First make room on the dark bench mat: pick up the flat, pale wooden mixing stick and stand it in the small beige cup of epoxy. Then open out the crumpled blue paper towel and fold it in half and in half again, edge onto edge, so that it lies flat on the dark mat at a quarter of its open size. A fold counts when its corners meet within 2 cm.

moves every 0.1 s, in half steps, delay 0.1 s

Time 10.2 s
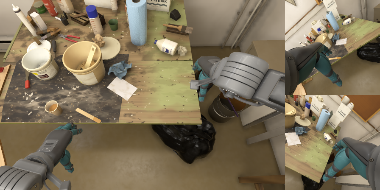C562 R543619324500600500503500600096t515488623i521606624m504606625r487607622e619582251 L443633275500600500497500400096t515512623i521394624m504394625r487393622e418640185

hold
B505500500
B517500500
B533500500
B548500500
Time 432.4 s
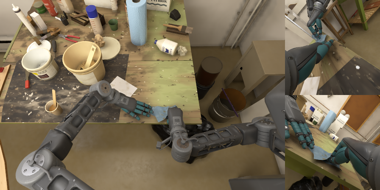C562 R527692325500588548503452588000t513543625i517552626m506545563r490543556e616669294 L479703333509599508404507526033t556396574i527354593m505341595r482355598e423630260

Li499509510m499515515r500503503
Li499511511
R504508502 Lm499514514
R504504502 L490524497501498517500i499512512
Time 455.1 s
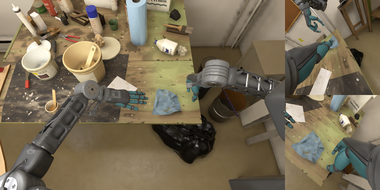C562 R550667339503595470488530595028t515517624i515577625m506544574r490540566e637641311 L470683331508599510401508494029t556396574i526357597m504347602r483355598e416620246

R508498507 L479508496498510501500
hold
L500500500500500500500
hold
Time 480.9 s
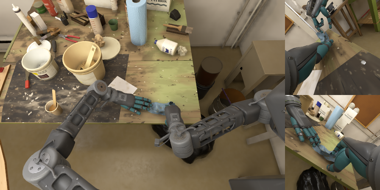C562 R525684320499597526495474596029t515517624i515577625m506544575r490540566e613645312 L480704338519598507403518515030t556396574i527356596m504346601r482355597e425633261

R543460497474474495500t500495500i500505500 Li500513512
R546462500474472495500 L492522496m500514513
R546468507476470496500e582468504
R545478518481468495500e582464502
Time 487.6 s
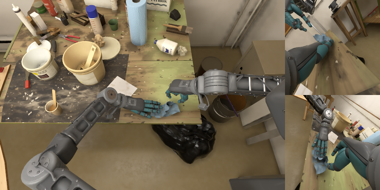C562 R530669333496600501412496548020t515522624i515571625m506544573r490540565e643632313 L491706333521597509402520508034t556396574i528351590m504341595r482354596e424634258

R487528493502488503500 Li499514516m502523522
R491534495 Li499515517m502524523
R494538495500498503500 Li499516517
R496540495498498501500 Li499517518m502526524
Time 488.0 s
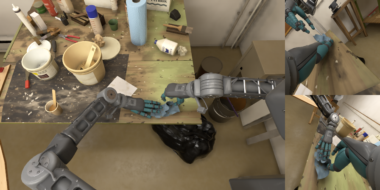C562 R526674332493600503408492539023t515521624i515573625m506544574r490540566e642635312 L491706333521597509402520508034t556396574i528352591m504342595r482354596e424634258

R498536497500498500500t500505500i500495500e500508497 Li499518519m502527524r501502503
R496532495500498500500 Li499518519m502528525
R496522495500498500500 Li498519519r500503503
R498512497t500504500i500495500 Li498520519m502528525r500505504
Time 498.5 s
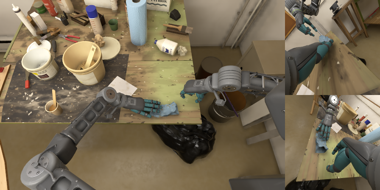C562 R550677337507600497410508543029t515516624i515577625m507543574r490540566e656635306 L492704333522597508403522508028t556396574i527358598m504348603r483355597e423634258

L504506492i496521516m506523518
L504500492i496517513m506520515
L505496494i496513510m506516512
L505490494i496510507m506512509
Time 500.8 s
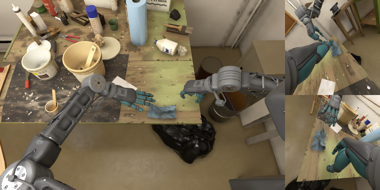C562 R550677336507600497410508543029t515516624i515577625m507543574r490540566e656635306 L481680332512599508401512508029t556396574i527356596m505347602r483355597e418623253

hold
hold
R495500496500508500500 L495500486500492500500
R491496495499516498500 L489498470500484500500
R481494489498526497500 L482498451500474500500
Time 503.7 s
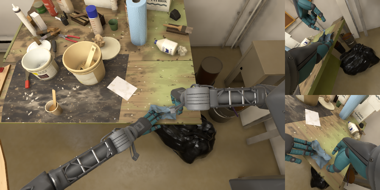C562 R532676327504598483477518596029t515516624i515577625m507543574r490540566e626640314 L495703307503599515427512433030t556396574i527356596m505345600r483355597e413620232

R502500499 L490532487m500505506
L491526489i501503504m500507509r500502502
Lm501509512r500503504
Li502506507m501511514r500505505
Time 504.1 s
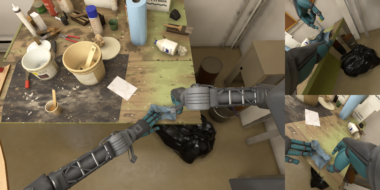C562 R532676327504598483477518596029t515516624i515577625m507543574r490540566e627640314 L495706307506598518427516433035t556396574i526351589m504340593r482352593e413621231

Li502506508m501508511r500505506
Li502508510m501511513r501506507
Li502508510m501512514
Li503509511m501513515r501507508
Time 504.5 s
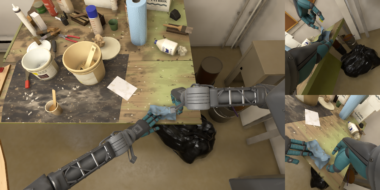C562 R532676327504598483477518596029t515516624i515577625m507543574r490540566e627640314 L495706307506598518427517434035t556396574i526351590m504340594r482353594e413621230

Li503509511m501515516
Li502510511m501516517
Li502511512m501517518r500506507
Li502511513m501517518
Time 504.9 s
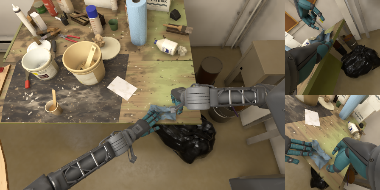C562 R532676327504598483477518596029t515516624i515577625m507543574r490540566e627640314 L495705307507598519427518434033t556396574i527353593m504343597r483355597e413620230

Li502511512m501516516
Li502512513m501518517
Li502513513m501518517r500504504
Lm501518517
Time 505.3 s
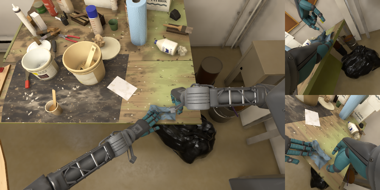C562 R532676327504598483477518596029t515516624i515577625m507543574r490540566e627640314 L495705307508598520427519434031t556396574i527355595m504344599r483356599e413620230

Lm501518517r500503502
Li502511511m501519517r500502502
Lm501519517r500501501
Lm501519518
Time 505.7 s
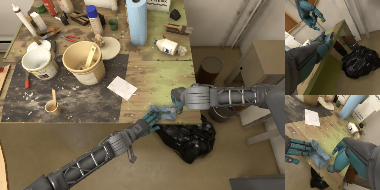C562 R532676328504598483477517596029t515516624i515577625m507543574r490540566e627640314 L495705307508598520427519434030t556396574i527356596m504345600r483358600e413620230

Li502511511
Lm501520518r499500500
Lr500499499
Li502512511
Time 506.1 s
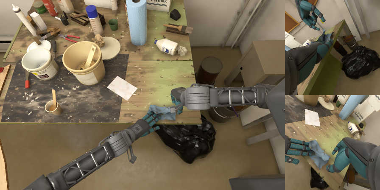C562 R532676327504598483477517596029t515516624i515577625m507543574r490540566e627640314 L495705307508598520427519434030t556396574i527356596m504345600r482357600e413620230

Lm501521519r500498498
Li502512511
Li502512511
Lm501521519
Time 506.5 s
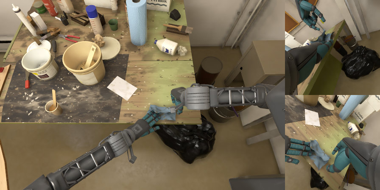C562 R532676327504598483477517596029t515516624i515577625m507543574r490540566e627640314 L495705307508598520427520434030t556396574i527357597m505346601r482355598e413620230

Lm501522519
Li502512511
Lm500522519
Li502512512
Lm500522519
hold
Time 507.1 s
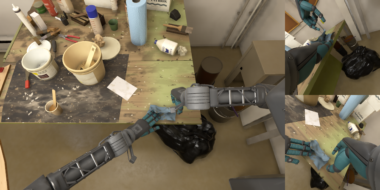C562 R532676328504598483477517596029t515516624i515577625m507543574r490540566e627640314 L495705307508598520427520434029t556396574i527357597m505346601r482355598e413620230

Li502512511
Lm501523519
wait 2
Li503511510
R499502496
R498508491 L488534484i503510510
R496516488 L486540483
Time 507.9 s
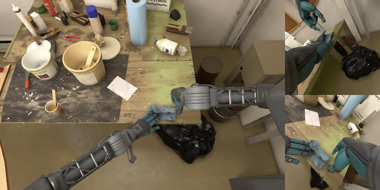C562 R532676328504598483477517596029t515516624i515577625m507543574r490540566e627640314 L495704308509598520427520434029t556396574i527357598m504347602r482355598e413620230

R495524481 L486542483
R494528479
R497528477 Li502512512
R498526478 Lm500525522
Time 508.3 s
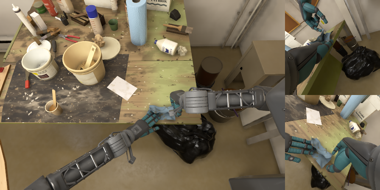C562 R531680325504598483477517596029t515516624i515577625m507543574r490540566e626642313 L495705307510597521427521434031t556396574i527355595m504345599r482355598e413620229

R500524477e500506497 Lm501526522
R500524477
R501524479 L489534486i503513513m501527523
R501524479 Lm501528523
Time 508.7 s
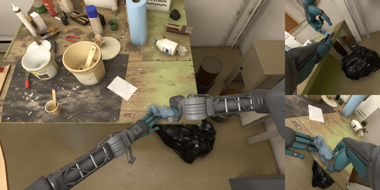C562 R531685322504598483477517596029t515516624i515577625m507543574r490540566e626643312 L495706307510597521427521435031t556396574i527355595m504344599r482355598e413620229

R500520480 Li503514513
R498518481 Lm501529524
R498516481 Li503515514
R500516480 Lm501530524
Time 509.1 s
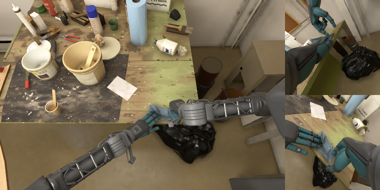C562 R531688319504598483477517596029t515516624i515577625m507543574r490540566e626646311 L495705307510597521427521435031t556396574i527355595m504345600r482355598e413620229

R501512482
R501506482 Li502515514
R499502483
R498502481
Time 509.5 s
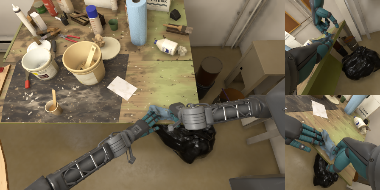C562 R531690316504598483477517596029t515516624i515577625m507543574r490540566e626647310 L495705307510597521427521435030t556396574i527356595m504345600r482355598e413620229

R499504483 Li502516515
R501504484
hold
hold
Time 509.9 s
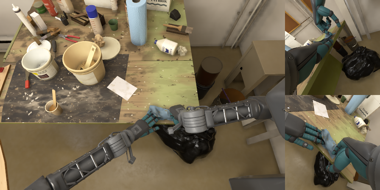C562 R531691314504598483477517596029t515516624i515577625m507543574r490540566e625648310 L495705307510597521427522435030t556396574i527356596m504345600r482355598e413620229

hold
Li502516515
R499500493
Li502517515
R501502492
hold
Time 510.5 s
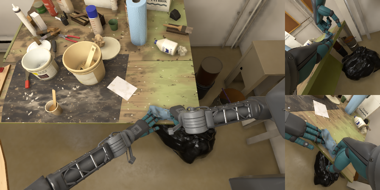C562 R531691313504598483477517596029t515516624i515577625m507543574r490540566e625648310 L495705307510597521427522435030t556396574i527356596m504346601r482355598e413620229

hold
Li503517515
hold
R498502494
R498506494
R495508494
R494508492
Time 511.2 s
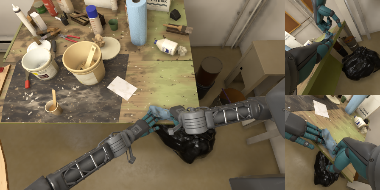C562 R531691313504598483477517596029t515516624i515577625m507543574r490540566e625648310 L495705307510597521428522435029t556396574i527357597m504346601r482355598e413620229

R491504489
R490504487
R489504486
R489504486
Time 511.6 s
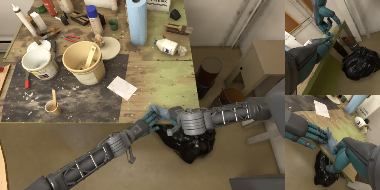C562 R530692312504599483477517596029t515516624i515577625m507543574r490540566e624649310 L495705307510597521428522435029t556396574i527357597m504346601r482355598e413620229

R489504486
R490504487 Li502517515
hold
R495504491
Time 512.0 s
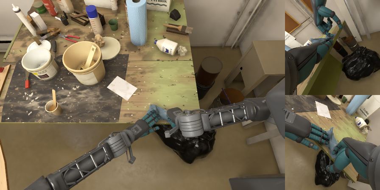C562 R528692311504599483477517596029t515516624i515577625m507543574r490540566e622649310 L495705307510597521428522435029t556396574i527357597m505346601r482355598e413620229

hold
hold
Ri501501500
R501504494
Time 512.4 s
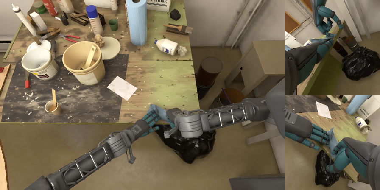C562 R527692311504599483477517596029t515516624i515577625m507543574r490540566e621649310 L495705307510597521428522435029t556396574i527357597m504346601r482355598e413620229

R502504496
R506502498i501501501e505494504
R508502501e509492505
R511504501
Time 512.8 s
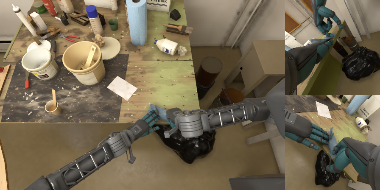C562 R528692311504599483477517596029t515516624i516577626m507543574r490540566e622648310 L495705307510597521428522435029t556396574i527357597m504346601r482355598e413620229

R512504503 Li502516515
R512504503i499502500 Lm500528522
R514504505
R512504503
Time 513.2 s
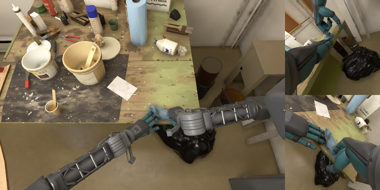C562 R530692313503599483477517596029t515516624i516576626m507543574r490540566e625648310 L495705307510597521427522435030t556396574i527356597m504346601r482355598e413620229

R512500503i499503500 Li502516515
R510496503
R505488504i498502500 Li502515514
R502480503i499500500
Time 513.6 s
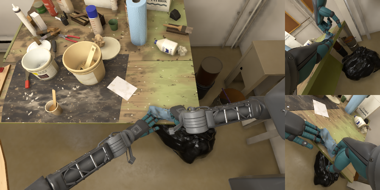C562 R532691314504598483477517596030t515516624i515578626m507543574r490540566e626648310 L495705307510597521427522435030t556396574i527356597m504346601r482355598e413620229

R503470508i500499500
R507464515
R507458522 Lm501528522
R508458524 Li503515513
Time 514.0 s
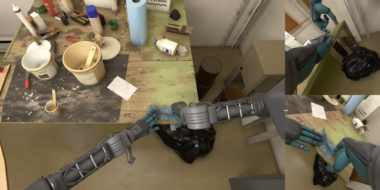C562 R533686316504598483477517596030t515516624i515578626m507543574r490540566e627645311 L495705307510597521427522435030t556396574i527356597m504346601r482355598e413620229

R509458528
R512464531
R514476540e513476507 Li502516514m501528522
R513490549e516480505
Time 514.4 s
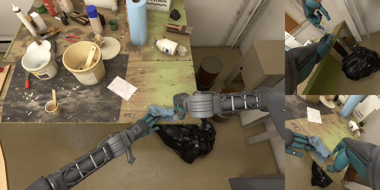C562 R535677323504598483477518596029t515516624i515578626m507543574r490540566e629641313 L495705307510597521427522435029t556396574i527356597m504346601r482355598e413620229

R513500549e515486503
R511504540
R507504522 Lm502527522
hold
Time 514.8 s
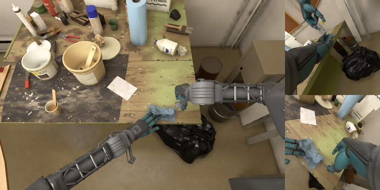C562 R538676333504598483477518596029t515516624i515578626m507543574r490540566e632638314 L495705307510597521427522435029t556396574i527357597m504346601r482355598e413620229

hold
hold
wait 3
L492532486
L493526488
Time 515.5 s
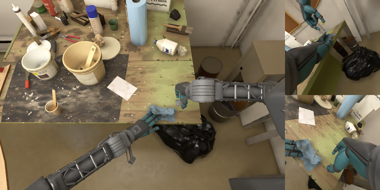C562 R538676334504598483477517596029t515516624i515578626m507543574r490540566e632638314 L495705307510597521428522435029t556396574i527357597m504346601r482355598e413620229

L495518491
L499510496
L502502496
L503498498i502510509m501524518
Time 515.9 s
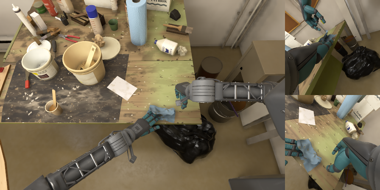C562 R538676334504598483477518596029t515516624i515578626m507543574r490540566e632638314 L496702308508598520428519434023t556396574i527364604m505352608r482355598e413620230

L504494499i502509507m500523516
L503490500i501507506m500520514
L499484496i501504503m500517511
L497480490i500497498m500512508
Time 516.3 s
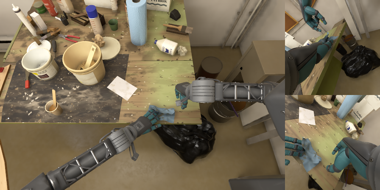C562 R538676333504598483477518596029t515516624i515578626m507543574r490540566e632638314 L496699308505598517427515433013t556396574i528372611m505364618r482355598e413619231

L497482480i499489491m500507504
L503486472i498489490m500502501
L512490470i498492492m499488492
L522494476i499494493m499482487
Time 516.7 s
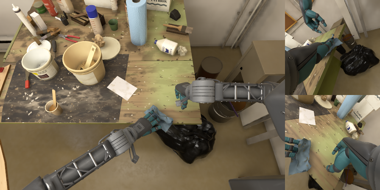C562 R538676333504598483477518596029t515516624i515578626m507543574r490540566e632638314 L497696303503599515427512433017t556396574i527361601m505368620r482355598e412617228

L523496484m499484487
L522498493m500491491
L513500497m500492492
hold
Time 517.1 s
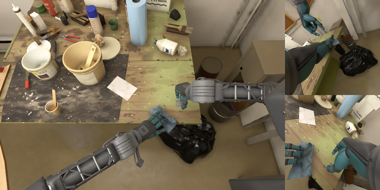C562 R538676333504598483477518596029t515516624i515578626m507543574r490540566e632638314 L501695301503599514427512433027t556396574i527357597m504350605r482355598e413618229

hold
hold
hold
hold
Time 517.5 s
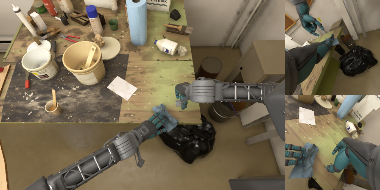C562 R538676333504598483477518596029t515516624i515578626m507543574r490540566e632638314 L501695301503599514427512433029t556396574i527357597m504346602r482355598e413618229

hold
R501500502 L501502502
R508496501 L505502506500502500500
R518492501 L510506510500504500500
R530486499 L515508516500506500500
R538484500 L516512518500508500500
